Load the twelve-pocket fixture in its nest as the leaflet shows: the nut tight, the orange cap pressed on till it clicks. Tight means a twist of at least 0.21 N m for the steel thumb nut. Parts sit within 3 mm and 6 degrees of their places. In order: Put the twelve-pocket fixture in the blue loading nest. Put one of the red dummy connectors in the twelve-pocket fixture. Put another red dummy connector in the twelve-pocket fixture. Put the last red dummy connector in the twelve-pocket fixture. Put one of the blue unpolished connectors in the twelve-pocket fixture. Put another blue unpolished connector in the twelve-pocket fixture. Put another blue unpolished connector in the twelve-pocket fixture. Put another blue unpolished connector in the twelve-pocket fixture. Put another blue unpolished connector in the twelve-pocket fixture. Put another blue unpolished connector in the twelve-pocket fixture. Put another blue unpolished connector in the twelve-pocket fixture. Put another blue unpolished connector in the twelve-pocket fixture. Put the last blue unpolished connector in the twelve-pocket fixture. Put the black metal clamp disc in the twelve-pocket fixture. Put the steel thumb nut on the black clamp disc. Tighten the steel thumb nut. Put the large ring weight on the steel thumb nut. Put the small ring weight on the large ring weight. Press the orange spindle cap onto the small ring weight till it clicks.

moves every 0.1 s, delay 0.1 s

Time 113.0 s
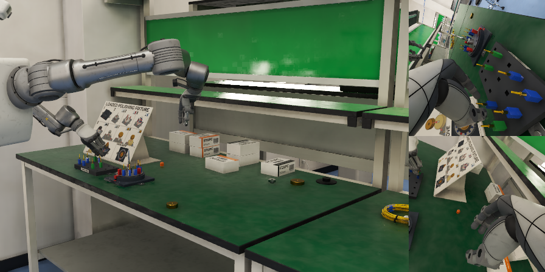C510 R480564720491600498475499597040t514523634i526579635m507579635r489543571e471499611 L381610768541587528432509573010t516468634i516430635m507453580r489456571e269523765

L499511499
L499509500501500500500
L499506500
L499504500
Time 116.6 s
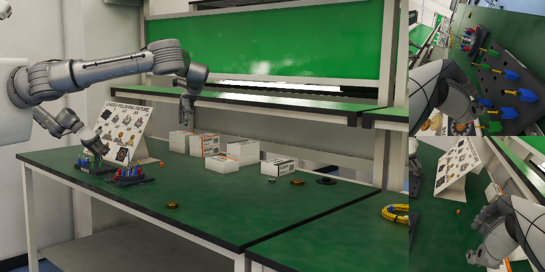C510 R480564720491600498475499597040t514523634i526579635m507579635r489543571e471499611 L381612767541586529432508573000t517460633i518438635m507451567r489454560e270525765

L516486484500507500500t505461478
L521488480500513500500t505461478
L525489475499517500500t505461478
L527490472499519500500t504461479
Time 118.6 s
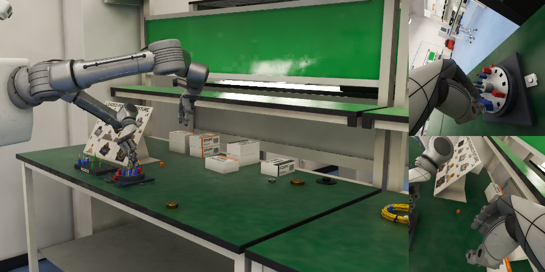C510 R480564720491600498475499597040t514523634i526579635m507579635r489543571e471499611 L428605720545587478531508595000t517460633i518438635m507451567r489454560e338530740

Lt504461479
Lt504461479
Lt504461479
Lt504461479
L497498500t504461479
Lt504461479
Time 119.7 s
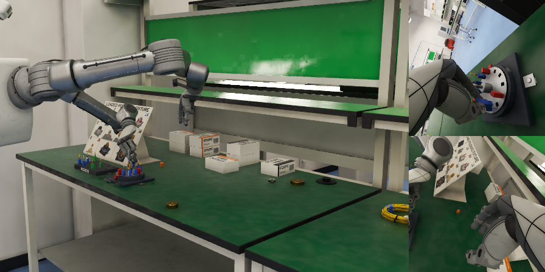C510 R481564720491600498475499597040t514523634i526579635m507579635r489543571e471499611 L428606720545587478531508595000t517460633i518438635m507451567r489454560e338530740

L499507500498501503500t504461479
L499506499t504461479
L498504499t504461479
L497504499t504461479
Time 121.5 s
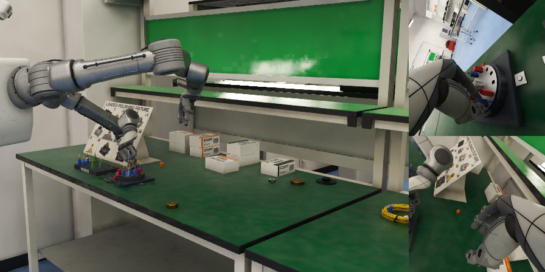C510 R481564720491600498475499597040t514523634i526579635m507579635r489543571e471499611 L428612720542587476531511594000t517460633i518438635m507451567r489454560e340538736

hold
hold
Lt500500499i500500499
Lt500502500i500498500
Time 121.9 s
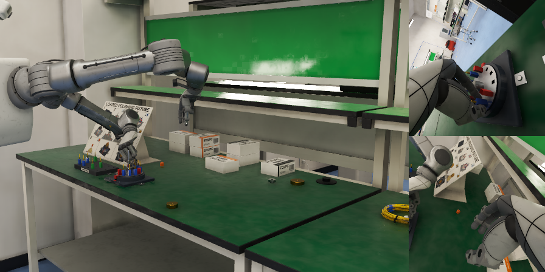C510 R481564720491600498475499597040t514523634i526579635m507579635r489543571e471499611 L428612720542587476531511594002t516462634i517436635m507451567r489454560e340538736

Lt499506500i499494500m500501503r500501503
Lt499507500i499494500m500501505r500501506
Lt499504500i499497500m500501508r500501507
Lt500501501m500501507r500501506
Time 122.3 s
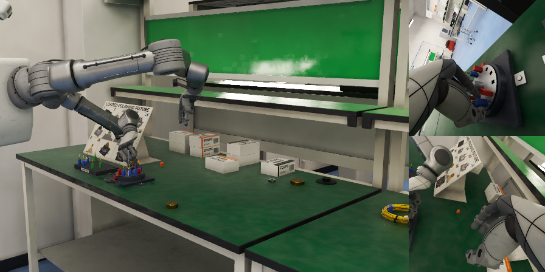C510 R481564720491600498475499597040t514523634i526579635m507579635r489543571e471499611 L428612720542587476531511594009t516467633i517431635m507452570r489455563e340538736

Lm499499504r500501505
L498498499i500501500m499500502r500501503
L498494499m500500502r500501502
L497490499m500500502
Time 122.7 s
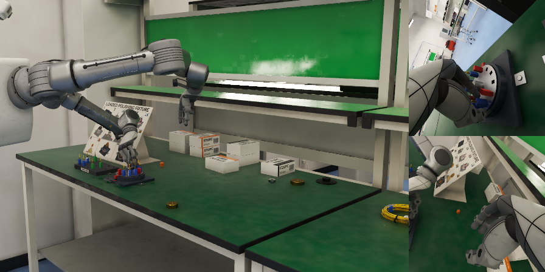C510 R480564720491600498475499597040t514523634i526579635m507579635r489543571e471499611 L428612720542587476531511594011t515469634i516430635m507453577r489456570e341538736

L497484500m500500502
L495480501m500500502
L488479505499500500500e493480510
L479481511499499500500e484478517
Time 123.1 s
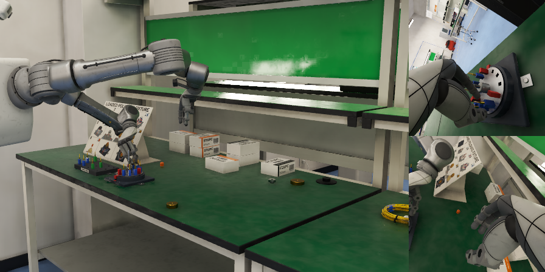C510 R481564720491600498475499597040t514523634i526579635m507579635r489543571e471499611 L427608720543587476531510594010t515468634i517430635m507453579r489457571e339533739

L469485516500495500500e470479527
L463490519500490500500e459482532
L458493520500485499500e449482534
L456494520500482499500
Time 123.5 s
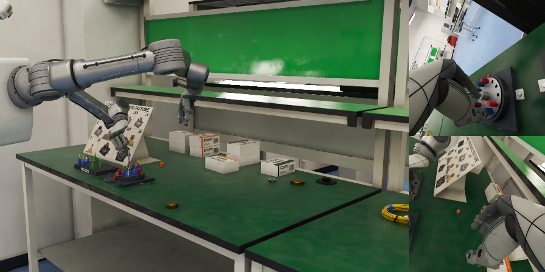C510 R480564720491600498475499597040t514523634i526579635m507579635r489543571e471499611 L416601727544587480524510597010t515468634i517430635m507453580r489457571e326522750

L455495519500481500500
L455498519499481500500
L456500519499481500500
L458501520500480500500
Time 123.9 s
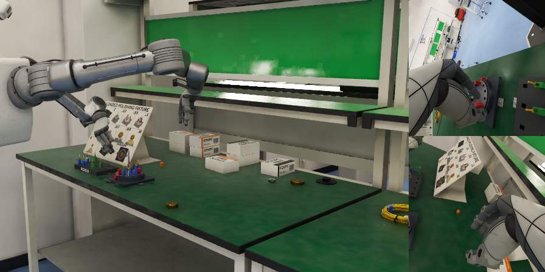C510 R480564720491600498475499597040t514523634i526579635m507579635r489543571e471499611 L399599736549587493496510599010t515468634i517430635m507453580r489457571e301515762

L458502520501480500500
L458504519500481500500
L459506519500481499500
L462509518500480499500
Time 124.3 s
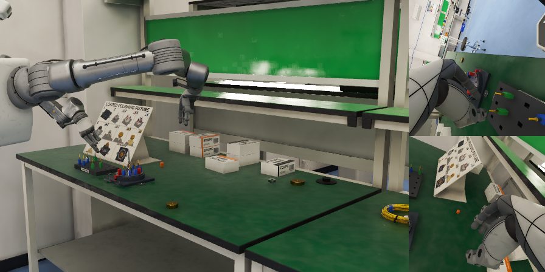C510 R480564720491600498475499597040t514523634i526579635m507579635r489543571e471499611 L381600745548587508467509594010t515468634i517430635m507453580r489457571e276514766

L468512515501480500500
L475515511501481500500
L484516507501484500500
L492515504500487500500
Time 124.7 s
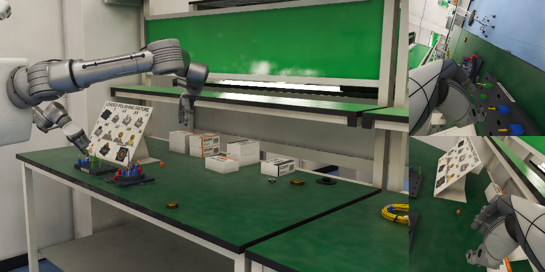C510 R480564720491600498475499597040t514523634i526579635m507579635r489543571e471499611 L368605753544587523442508581010t515468634i517430635m507453580r489457571e258518764

L497509501500492500500
hold
L499499499
hold
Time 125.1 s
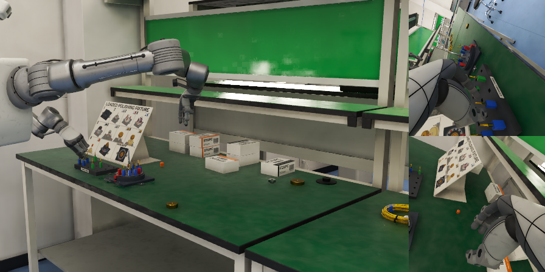C510 R480564720491600498475499597040t514523634i526579635m507579635r489543571e471499611 L366610754541587528432508573010t515468634i517430635m507453580r489457571e255523764

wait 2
L500499500
hold
L500500499
hold
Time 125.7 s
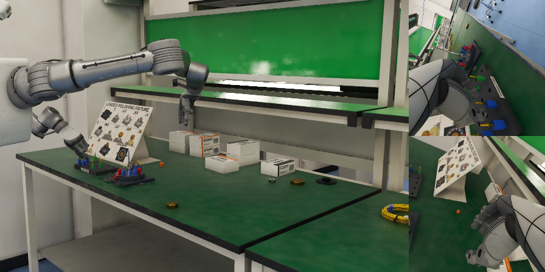C510 R480564720491600498475499597040t514523634i526579635m507579635r489543571e471499611 L366610754541587528432508573010t515468634i517430635m507453580r489457571e255523764

hold
L499499500
L499501500
L499505499
L499509498
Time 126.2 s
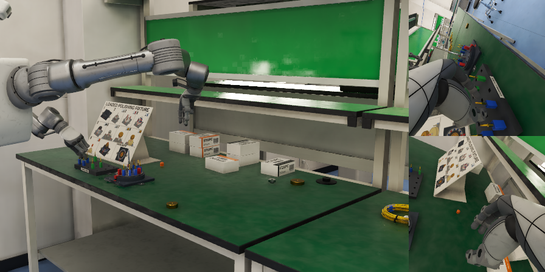C510 R480564720491600498475499597040t514523634i526579635m507579635r489543571e471499611 L366610754541587528432508573010t515468634i517430635m507453580r489457571e255523764

L499509498
L499507499
L499505499
hold
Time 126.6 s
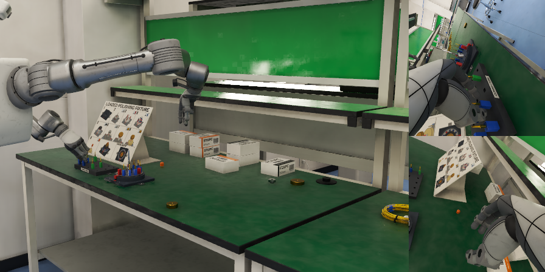C510 R480564720491600498475499597040t514523634i526579635m507579635r489543571e471499611 L366614754541587528432508573010t515468634i517430635m507453580r489457571e255527763

hold
hold
L499500500t501496500i500502500
Lt501495500i500504500
Lt501495500
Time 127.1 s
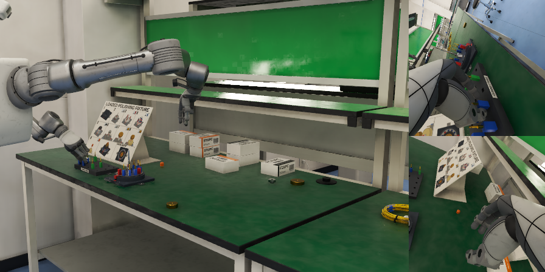C510 R480564720491600498475499597040t514523634i526579635m507579635r489543571e471499611 L366615754541587528432508573009t516467634i517431635m507453580r489457571e255528763

Lt501495500i500504500
Lt501495500i501504500
Lt500498500i500504500
Lt501492498i501507498
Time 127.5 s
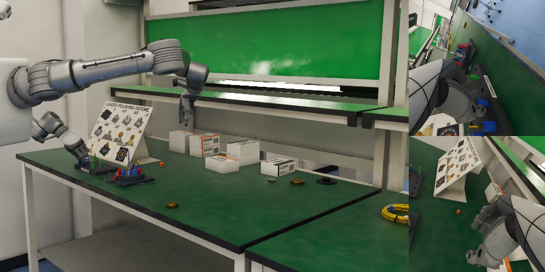C510 R480564720491600498475499597040t514523634i526579635m507579635r489543571e471499611 L366615754541587528432508573002t516462635i517435635m507453580r489457571e255528763

Lt503476490i504522490m500500497r500500498
Lt505462480i507535481r500500497
Lt506458476i508538477m500500496r500500497
Lt506459477m500500497r500500497
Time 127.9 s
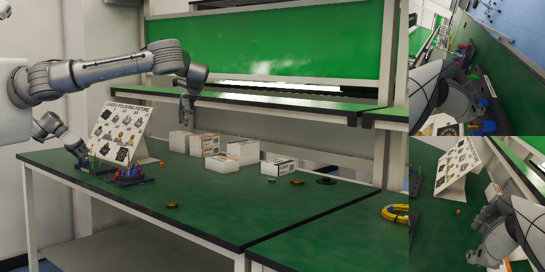C510 R480564720491600498475499597040t514523634i526579635m507579635r489543571e471499611 L366615754541587528432508573000t517460634i518437635m507453578r489457570e255528763

Lt506459477i508538477m500500497r500500497
Lt505459477m500500497r500500497
Lt505459477m500500497r500499497
Lt505459477m500500497r500499497
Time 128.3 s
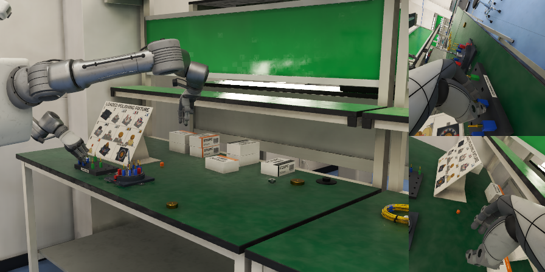C510 R480564720491600498475499597040t514523634i526579635m507579635r489543571e471499611 L366615754541587528432508573000t517459634i517437635m507453573r489456565e255528763

L500498499t505459477m500500497r500499497
L500496499t505459477m500500497
L500493499t505459477m500499497r500499498
L500490499t505459477
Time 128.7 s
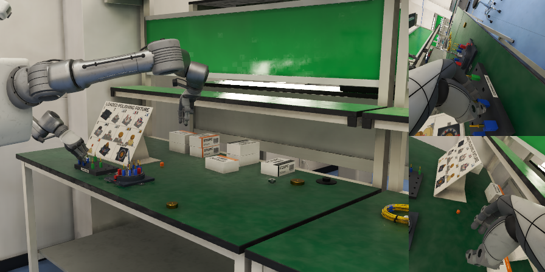C510 R480564720491600498475499597040t514523634i526579635m507579635r489543571e471499611 L366614754541587528432508573000t517459634i517437635m507453570r489455562e255527763

L500485498t505459477r500498499
L502477497t505459477
L508473492t505460477
L519471486t505460477
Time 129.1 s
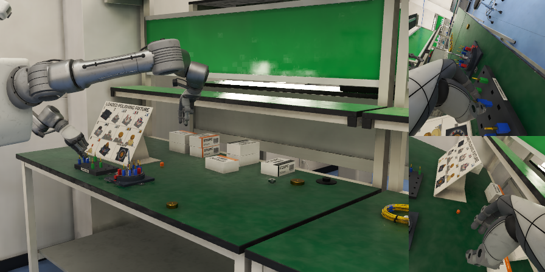C510 R480564720491600498475499597040t514523634i526579635m507579635r489543571e471499611 L367607753541587528432508573000t517459634i517437635m507452568r489453560e255522764

L530475478t505460477
L538483473500501500500t505460478
L541491470t505460478
L542496470t505460478
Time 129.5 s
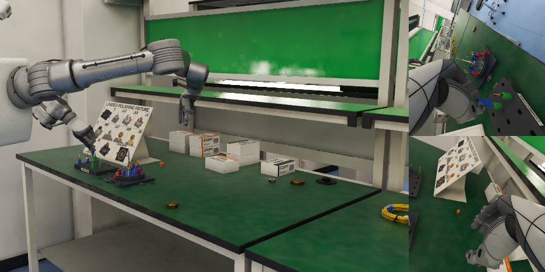C510 R481564720491600498475499597040t514523634i526579635m507579635r489543571e471499611 L381598744541587528433508574000t517459634i517437635m507452568r489453560e267513765

L541500469t505460478
L541503468t505460478
L541505468t505460478
L540505469t505460478
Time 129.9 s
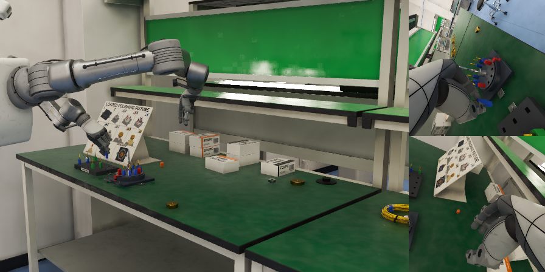C510 R480564720491600498475499597040t514523634i526579635m507579635r489543571e471499611 L399599731541587528433508574000t517459634i517437635m507452568r489453560e288514765

L536506472t505460478
L530508476t505460478
L522510482t505460478
L514512488t505460478
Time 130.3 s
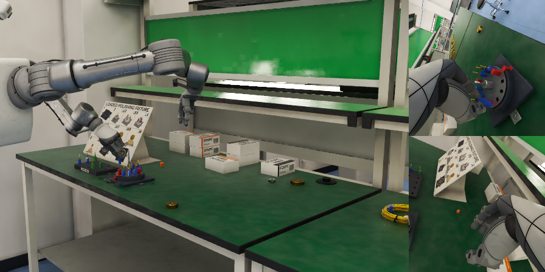C510 R481564720491600498475499597040t514523634i526579635m507579635r489543571e471499611 L414603719541587528433508574000t517459634i517437635m507452568r489453560e306519760

L508509493t505460478
L503504497t505460478
Lt505460478
Lt505460478
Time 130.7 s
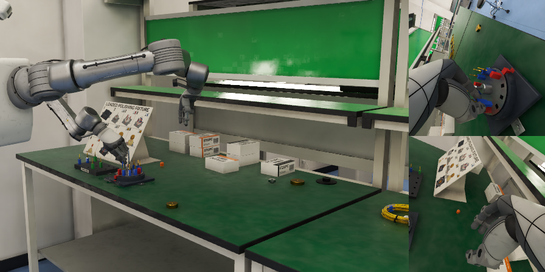C510 R480564720491600498475499597040t514523634i526579635m507579635r489543571e471499611 L417606717541587528433508574000t517459634i517437635m507452568r489453560e311523758

Lt505460478
Lt505460478i509539477
Lt505460478
L498500502499501500500t505460478
L497502504497502500500t505460478
L497503503t505460478
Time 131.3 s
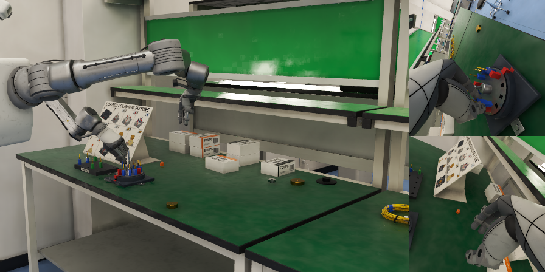C510 R481564720491600498475499597040t514523634i526579635m507579635r489543571e471499611 L417606718541587527434509574000t517459634i517437635m507452568r489453560e311524758

L498504501t505460478
L499504500t505460478
L499504500t505460478
L499503500t505460478
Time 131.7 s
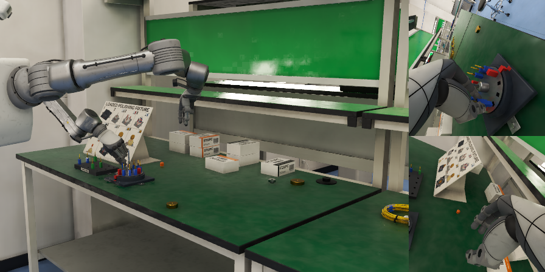C510 R480564720491600498475499597040t514523634i526579635m507579635r489543571e471499611 L417608718542587525434510574000t517459634i517437635m507452568r489453560e309526759

L499503500t505460478
L499504500t505460478
L499505500t505461478
L499505500t505461478
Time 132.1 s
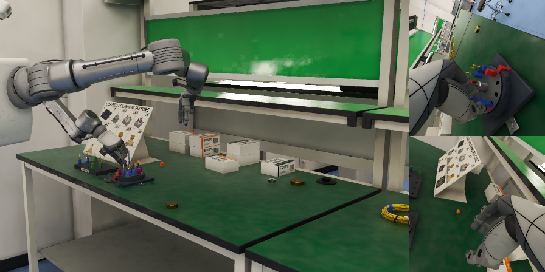C510 R480563720491600498475499597040t514523634i526579635m507579635r489543571e471499611 L417609718542587525434510575000t517459634i517437635m507452568r489453560e309527758

L499505500500500501500t505461478
Lt505461478
Lt505461478
L499504501t505461478
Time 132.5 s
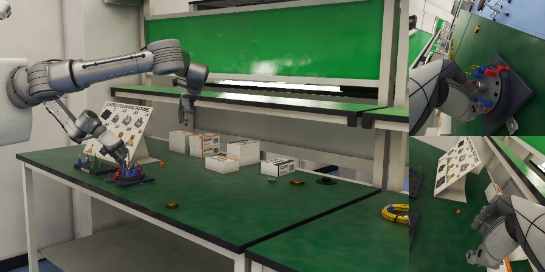C510 R480564720491600498475499597040t514523634i526579635m507579635r489543571e471499611 L417609718542588525434510575000t517459634i517437635m507452568r489453560e310527758

L499501501t505461478
L499499501t505461478
L499498500t505461478i509540476
L498498499t505461478
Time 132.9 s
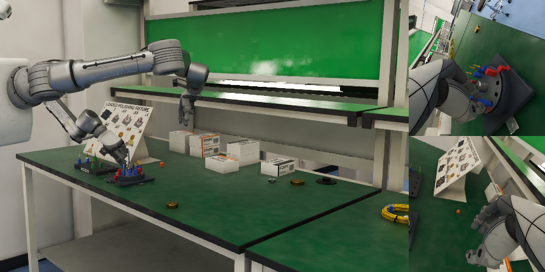C510 R481564720491600498475499597040t514523634i526579635m507579635r489543571e471499611 L417609718541588525434510575000t517459634i517437635m507452568r489453560e310527758

L498499498t505461478
L498500499t505461478
L499502500t505461478
L499503500t505461478
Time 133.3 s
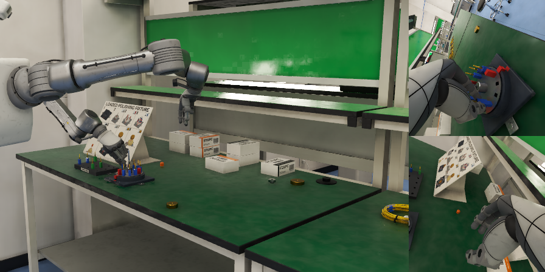C510 R480564720491600498475499597040t514523634i526579635m507579635r489543571e471499611 L416609718541588525434510575000t517459634i517437635m507452568r489453560e310526758

L499503499t505461478
L499502499t505461478
L499501500t505461478
Lt504461478
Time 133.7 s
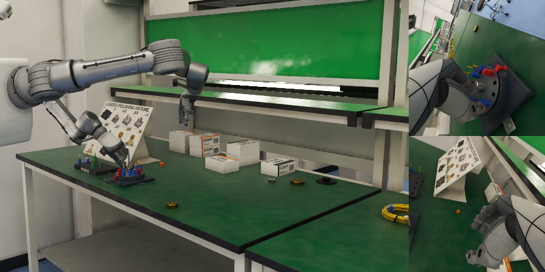C510 R480564720491600498475499597040t514523634i526579635m507579635r489543571e471499611 L416611718541588525434510575000t517459634i517437635m507452568r489453560e310528758

Lt504461478
L499499499t504461478
Lt504461478
L499501499t504461478
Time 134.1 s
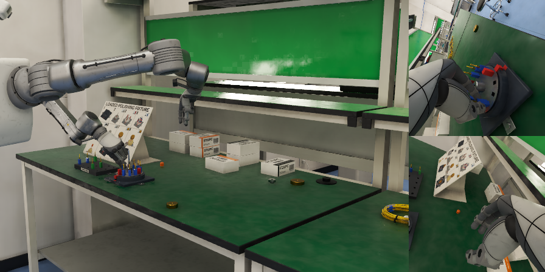C510 R480564720491600498475499597040t514523634i526579635m507579635r489543571e471499611 L417611718541588525434510575000t517459634i517437635m507452568r489453560e310528758

L499502499t504461478
L499502499t504461478
Lt503469485i506531484
Lt501489496i502511496
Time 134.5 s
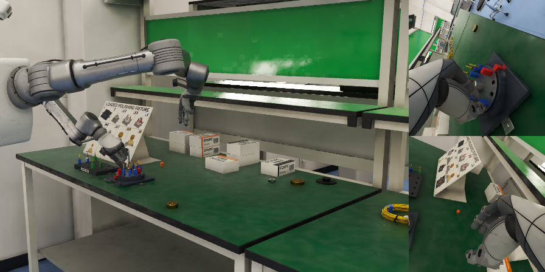C510 R480564720491600498475499597040t514523634i526579635m507579635r489543571e471499611 L417612718541588525434510575000t517459634i517437635m507452568r489453560e310529758

L499500500t500500499i500499500
Lt500500499
Lt500500499i500499500
Lt500500501
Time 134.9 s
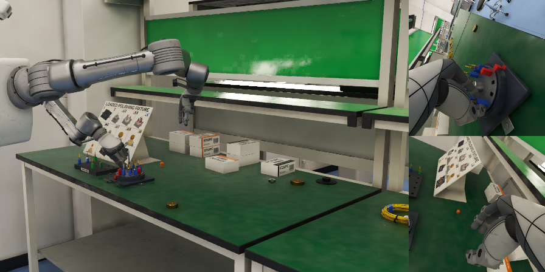C510 R480564720491600498475499597040t514523634i526579635m507579635r489543571e471499611 L417612718541588525434510575001t517461633i517435635m507452568r489453560e310529758

Lt500502500i500498499
Lt499507500i499494500m500500502r500501503
Lt499508500i499494500m500503505r500503506
Lt499505501m500501507r500503507
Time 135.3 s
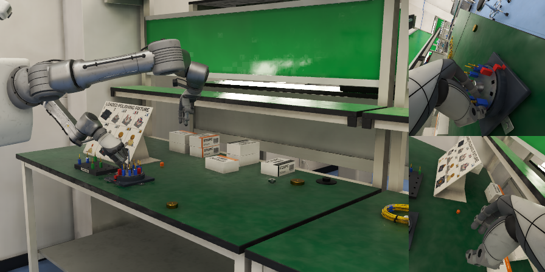C510 R480564720491600498475499597040t514523634i526579635m507579635r489543571e471499611 L417612718541588525434510575008t516466634i517431635m507452569r489454562e310529758

Li500500501m500500504r500502507
Lt500499500i500502500m500500502
L498498499m499500502r500500503
L498495499i500502500
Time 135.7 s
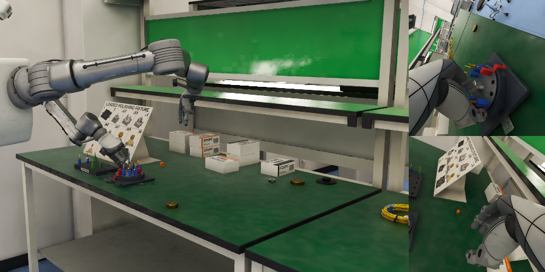C510 R480564720491600498475499597040t514523634i526579635m507579635r489543571e471499611 L417612718541588525434510575011t515469634i517430635m507453575r489457570e310529758

L499490500m500500502
L499485500m500500502
L499481501m500500502
L493475506m500500502
